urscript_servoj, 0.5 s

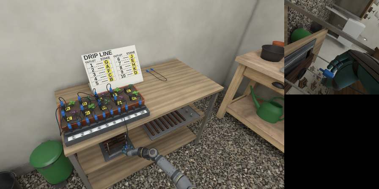R joints 35 115 101 51 -42 31 -156, 738 73 585, 93 13 -33, -12 99 4, 24, tips 13 21 104, 18 58 106, 3 58 106. Torso joints 289. Base. Camera 153 214 1544, 71 -31 -63, -40 -92 0
servoj([0.6042, 2.0019, 1.7714, 0.8914, -0.7357, 0.5366, -2.7255])
rq_move(179)
set_thumb([0.013, 0.021, 0.104])
set_index([0.018, 0.058, 0.106])
set_middle([0.003, 0.058, 0.106])
set_torso([0.289])
set_base([0.000, 0.000, 0.0000])

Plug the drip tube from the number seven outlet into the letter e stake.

servoj([0.6031, 2.0031, 1.7723, 0.8899, -0.7354, 0.5369, -2.7278])
rq_move(255)
set_thumb([0.013, 0.029, 0.105])
set_index([0.018, 0.045, 0.105])
set_middle([0.003, 0.046, 0.105])
set_base([0.000, 0.000, -0.0001])
